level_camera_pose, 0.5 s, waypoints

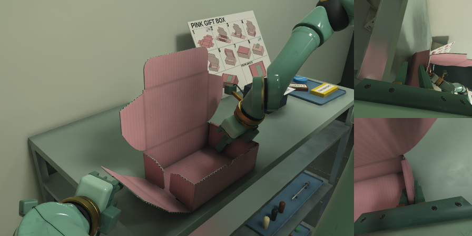R 126 449 719, -35 87 34, 72 1 70, 9. L -117 401 465, 20 42 89, 34 -88 33, 27. Base. Camera 1290, 0 45 89, 100 -1 0
R532612430465587534572501570009 L471600366520542589534412533027 B500500500

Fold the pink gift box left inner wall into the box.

R531613430465587535572500570000 L480591375521541589534412533050 B500500499
